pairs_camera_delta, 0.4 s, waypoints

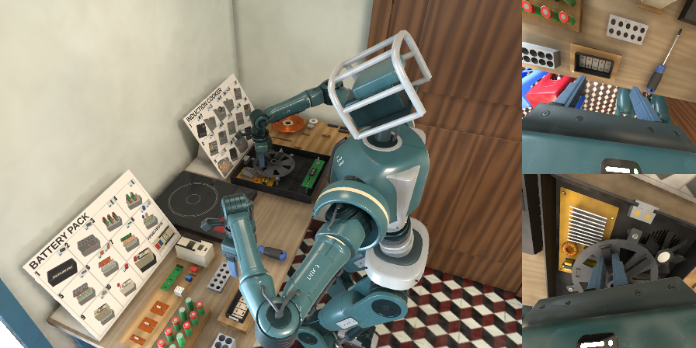R 2 -46 1624, 4 77 64, -11 -63 77, 13. L -53 240 1104, 4 77 64, 40 -60 69, 80. Base. Camera 1856, -4 -77 -64

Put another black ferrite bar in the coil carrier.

R: position x=-1 y=+1 z=+1 grip=+15 | L: position x=+0 y=+0 z=+0
